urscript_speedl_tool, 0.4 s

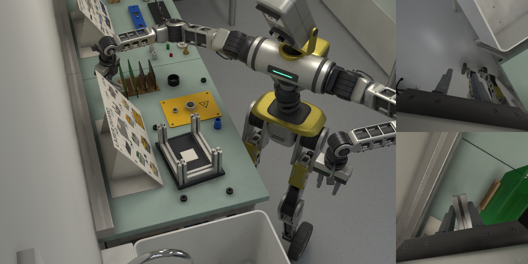R -393 1373 1636, -17 98 11, 52 0 85, 30. L 418 1303 1017, 0 100 0, -84 0 55, 44. Base. Camera 1475, 0 72 70, 100 0 0

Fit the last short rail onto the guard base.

speedl(in_tool([0.011, -0.005, -0.099, 0.15, 0.00, -0.70]), a=5) # right
rq_move(209) # right
speedl(in_tool([0.000, 0.000, 0.000, 0.00, 0.00, 0.00]), a=5) # left
rq_move(154) # left
set_base([0.000, 0.000, 0.000])
